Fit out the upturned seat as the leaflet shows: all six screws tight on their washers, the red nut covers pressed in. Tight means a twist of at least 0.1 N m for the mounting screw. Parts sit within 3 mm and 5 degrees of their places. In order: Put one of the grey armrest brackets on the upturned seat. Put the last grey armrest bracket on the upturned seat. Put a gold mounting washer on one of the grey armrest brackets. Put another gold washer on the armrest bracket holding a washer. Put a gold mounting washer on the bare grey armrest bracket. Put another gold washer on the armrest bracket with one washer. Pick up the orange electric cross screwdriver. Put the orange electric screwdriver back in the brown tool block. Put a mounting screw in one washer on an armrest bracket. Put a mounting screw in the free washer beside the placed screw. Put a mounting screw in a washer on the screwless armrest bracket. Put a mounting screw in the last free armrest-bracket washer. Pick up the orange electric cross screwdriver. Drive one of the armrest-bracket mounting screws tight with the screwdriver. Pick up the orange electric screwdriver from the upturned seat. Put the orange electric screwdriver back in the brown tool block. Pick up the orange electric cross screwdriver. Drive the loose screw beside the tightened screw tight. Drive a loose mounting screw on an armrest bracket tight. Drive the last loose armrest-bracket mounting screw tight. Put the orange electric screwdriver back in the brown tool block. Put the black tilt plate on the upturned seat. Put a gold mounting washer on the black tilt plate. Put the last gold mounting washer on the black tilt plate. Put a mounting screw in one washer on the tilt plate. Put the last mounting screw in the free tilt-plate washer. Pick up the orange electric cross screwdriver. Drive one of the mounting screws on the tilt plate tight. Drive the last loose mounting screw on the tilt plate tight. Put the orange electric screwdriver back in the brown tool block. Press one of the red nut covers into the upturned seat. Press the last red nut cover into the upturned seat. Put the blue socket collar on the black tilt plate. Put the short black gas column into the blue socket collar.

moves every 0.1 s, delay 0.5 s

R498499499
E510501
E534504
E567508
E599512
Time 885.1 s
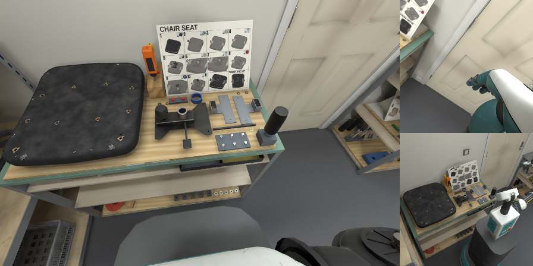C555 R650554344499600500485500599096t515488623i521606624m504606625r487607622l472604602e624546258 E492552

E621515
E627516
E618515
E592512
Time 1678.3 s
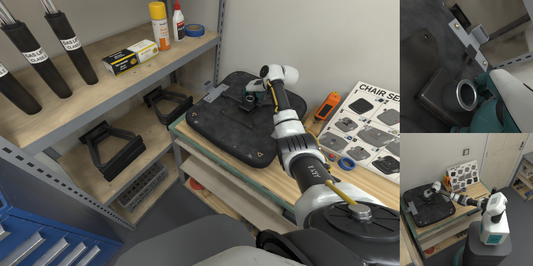C551 R567634416515597520422500562052t516513624i521579625m504580625r488579621l473575609e568595314 E480550

hold
hold
hold
hold
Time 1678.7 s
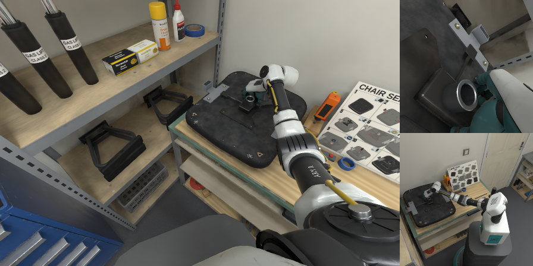C551 R567634416515597520422500562052t516513624i521579625m504579625r488579621l473575609e568595314 E480550

R499494497
hold
R499495497
R499495498
R499495497
R499495497
hold
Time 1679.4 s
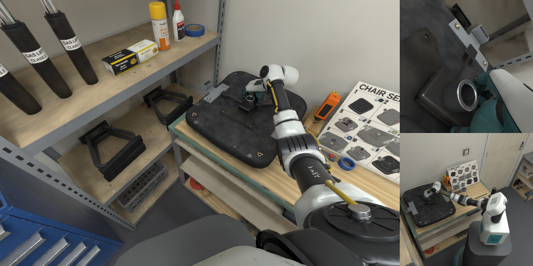C551 R567634416515597520422500562052t516513624i521579625m504579625r487579621l473575609e569595314 E480550

hold
hold
hold
Rt499535491i500480496
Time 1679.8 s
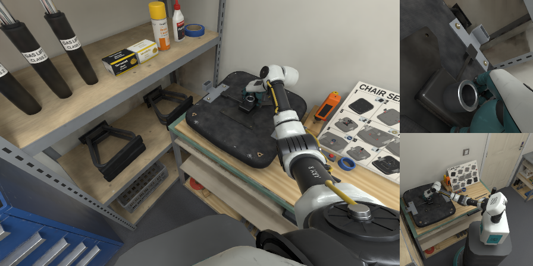C551 R567635416515597520422500562052t516513624i521579625m504579625r487579621l473575609e569595313 E480550

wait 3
R499495498
hold
hold
R499495498
hold
R498496498
hold
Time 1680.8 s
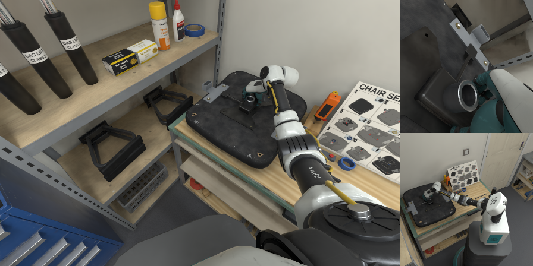C551 R567635416515597520422500562052t515513624i521579625m504579625r487579621l473575609e569595313 E480550

R498495497
R499495497
hold
hold
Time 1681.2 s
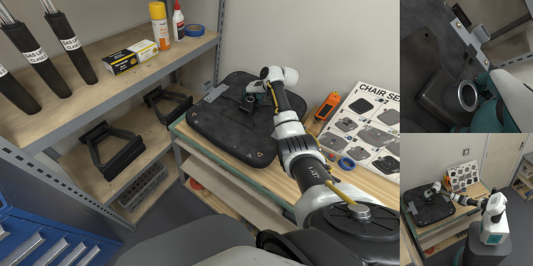C551 R567636416515597520422500562052t515513624i521579625m504580625r487579621l473575609e569595313 E480550

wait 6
R500496498
hold
R500495498501499500500
hold
hold
hold
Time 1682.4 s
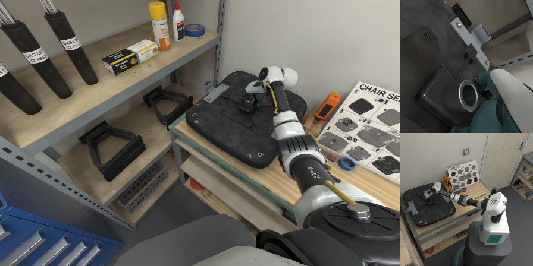C551 R567636416515597520422500562052t515513624i521579625m504580625r487579621l473575609e569595313 E480550

hold
hold
hold
hold
hold
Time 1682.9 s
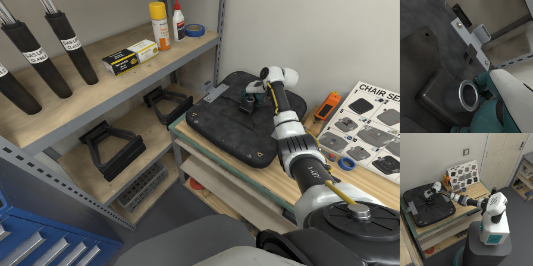C551 R567636416515597520421499562052t515513624i521579625m504580625r487579621l473575609e569595314 E480550

R499495498500501500500
hold
hold
R499495499
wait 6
Rt498535491r501495500
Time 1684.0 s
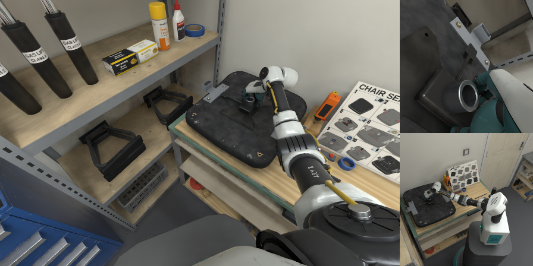C551 R567636416515597520422500562052t515513624i521579625m504580625r487580621l473575609e568595314 E480550

R498495498
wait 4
R498496498
R498497498
hold
R498498498
hold
hold
hold
Rt500536491
hold
hold
R499494498500500500500
hold
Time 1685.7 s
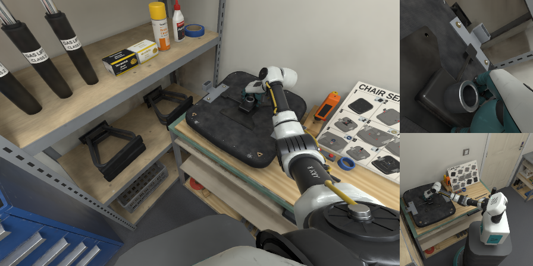C551 R567636417515597520422499563052t515512624i521579625m504579625r488579622l473575609e568595314 E480550

hold
hold
R499494497
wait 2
R499494498
R499497498t500526496i500486498m500491498r500497500
Rt500508500i500496500m500497500r500499500
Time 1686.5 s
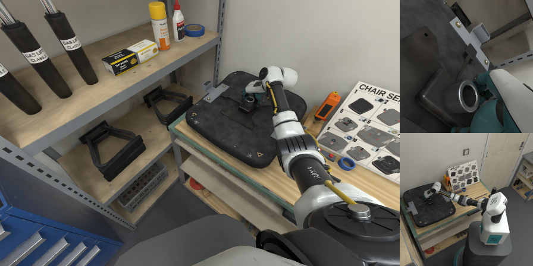C551 R567636416515597520422499563052t515512624i521579625m504579625r488579622l473575609e568595314 E480550

R499497498t500499500i500501500m500501500r500501500l500501500
Rt500497500i500503500m500504500r500504500l500504500
Rt500495499i500505500m500506500r500506500l500507500
Rt500486499i500516500m500515500r500514500l500517499
Rt500489500i500512500m500511500r500511500
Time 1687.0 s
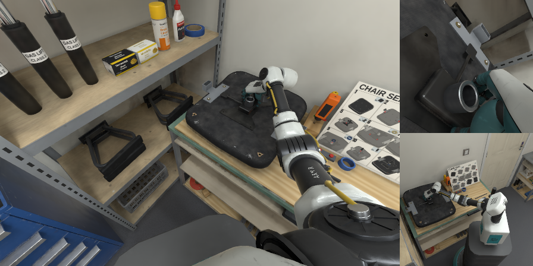C551 R567636416515597520422499563052t515512625i521579625m504579625r488580622l473575609e568595313 E480550

Rt500494500i500507500
Rt500501500l500504499
hold
hold
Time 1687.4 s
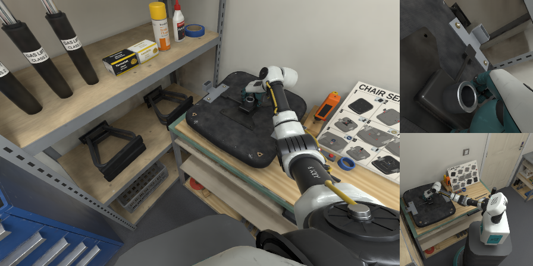C551 R567635417515597520422499563062t515507624i521584625m504584626r488584622l473580609e568595314 E480550

hold
hold
hold
hold
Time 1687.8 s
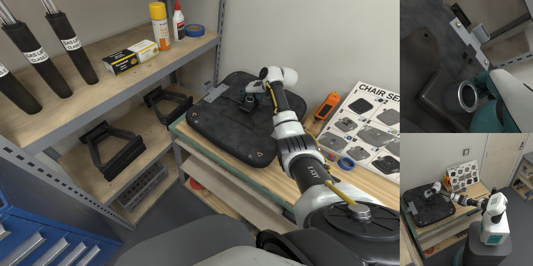C551 R567636416515597520422499563079t515499624i521594626m504594626r488594622l473593608e568595314 E480550

R500499498
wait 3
R499491499
R498483499
R498471497500500501500
R498463492498501502500
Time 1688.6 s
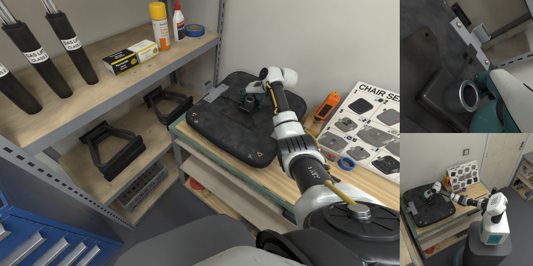C551 R567636416515597520422499563079t515500624i521594626m504594626r488594622l472595607e569595314 E480550

R500461484494502505500
R501465477491503508500
R502473475489503509500
R502481478490503508500
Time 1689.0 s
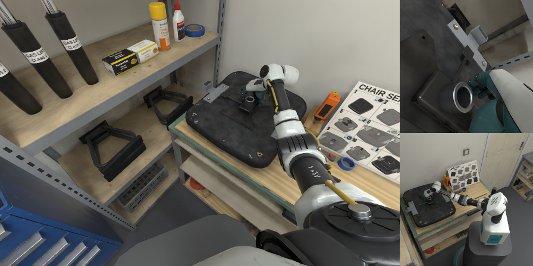C551 R567632416515597520422499563079t515500624i521594626m504594626r488594622l472595607e569595314 E480550

R501486482492503507500
R500490487494502505500
R500493492
hold
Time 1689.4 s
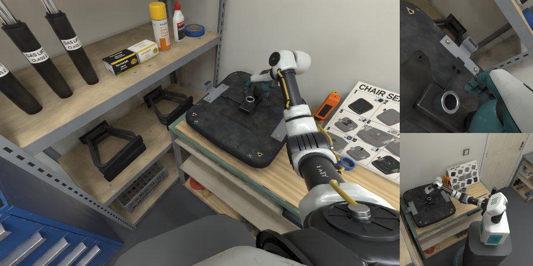C551 R567618410508599511424499565079t515500624i521594626m504594626r488594622l472595607e575592314 E480550

hold
hold
B501500495
B502502481
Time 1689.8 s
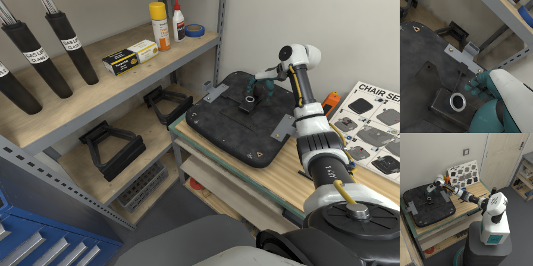C551 R567614403500600501426499568079t515500624i521594626m504594626r488594622l472595607e580590312 E480550

R500498498500501500500 B504504464
R499498498m500499500 B506505450
R499498498500500500500 B507505444
B507505446
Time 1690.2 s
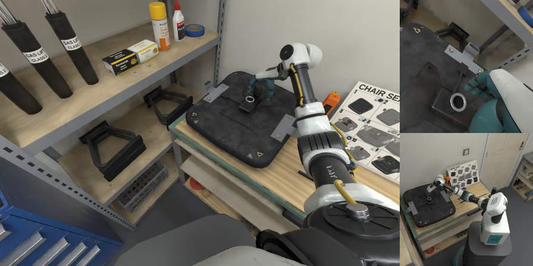C551 R567613403500600500427499568079t515500624i521594626m504594626r488594622l472595607e581589312 E480550

B505504456
B503503474
hold
hold
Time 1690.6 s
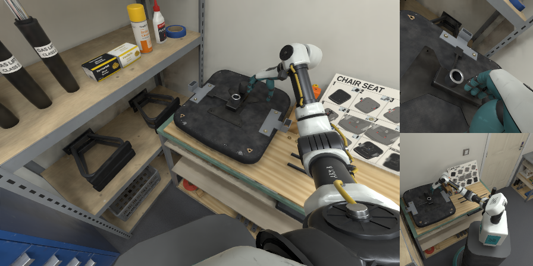C551 R570613402500600500429500570078t515500624i521594626m504594626r488594622l472595607e581590312 E480550

hold
hold
Ri499500500
Rt500498500i498503500m500490499r500494499l500499500
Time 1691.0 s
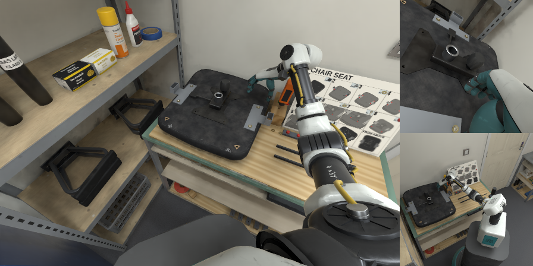C551 R565615401499600500428499569078t515500624i521594626m504593626r488594622l472595607e577591310 E480550

Rt500493500i496508499m500468485r500474493l501485503
Rt500490499i495510498m501454461r501452472l505456495
Rt501490499i496508498m502464454r502455450l507445470
Rt500494499m502483465l505462452
Rl501488460
hold
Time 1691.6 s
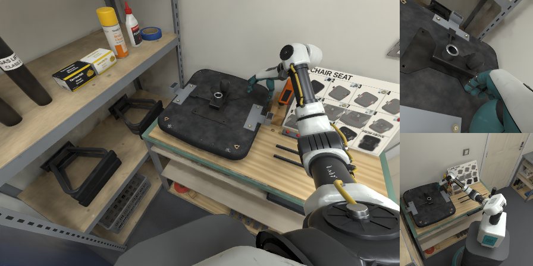C551 R564615402500600500428500569078t515500624i521594626m504591625r488593622l472594607e577591310 E480550

Rr500500498
Rt500502501i500497501r500500495l501500498
Rt500512502i499482498
Ri499482497
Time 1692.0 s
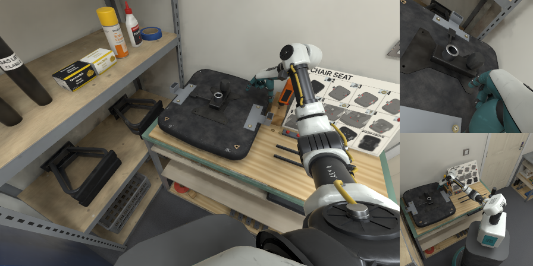C551 R564615402500600500428500569072t515488623i516605624m506544579r489540576l479537580e577591310 E480550

Rt500513501i500485492l500500499
Ri501488485
Ri501489487
Rt500501497i501490492
